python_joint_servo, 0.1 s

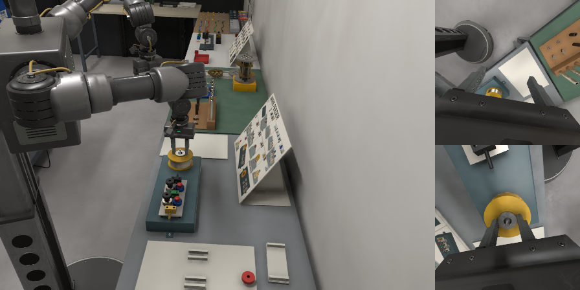R joints 89 -8 -114 85 -66 1 -63, 462 34 965, 0 0 -100, -91 41 0, 39. L joints 124 43 -126 134 -65 10 -75, 399 294 1137, 0 0 -100, 95 32 0, 90. Torso joints 879. Camera 211 -1031 1705, 30 78 -54, 94 -33 4
right.servo_j([1.548, -0.135, -1.988, 1.483, -1.154, 0.012, -1.091])
right.gripper.move(0.039)
left.servo_j([2.162, 0.748, -2.200, 2.344, -1.136, 0.168, -1.315])
left.gripper.move(0.090)
torso.move(0.879)

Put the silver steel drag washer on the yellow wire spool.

right.servo_j([1.546, -0.135, -1.990, 1.482, -1.154, 0.011, -1.092])
right.gripper.move(0.054)
